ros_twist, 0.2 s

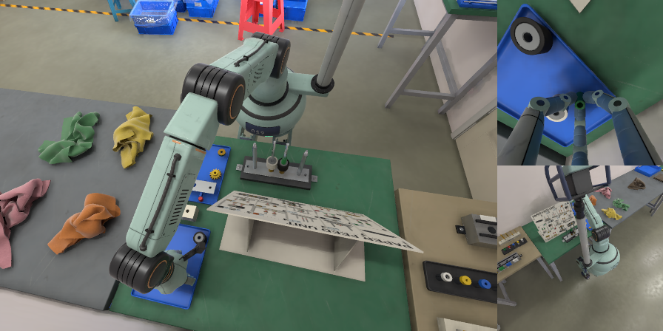R 624 -138 791, 0 0 -100, 97 26 0, 11, tips 0 -14 146, 12 7 147, -12 7 146. Base. Camera 626 71 1484, -47 -11 -88, -18 98 -3

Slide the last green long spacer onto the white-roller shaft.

twist: {linear: {x: -0.008, y: -0.005, z: 0.100}, angular: {x: 0.00, y: 0.00, z: 0.02}}
gripper: {position: 0.000}
thumb: {thumb_x: 0.000, thumb_y: 0.000, thumb_z: 0.000}
index: {index_x: 0.000, index_y: 0.000, index_z: 0.000}
middle: {middle_x: 0.000, middle_y: 0.000, middle_z: 0.000}
cmd_vel: {linear: {x: 0.000, y: 0.000}, angular: {z: 0.00}}
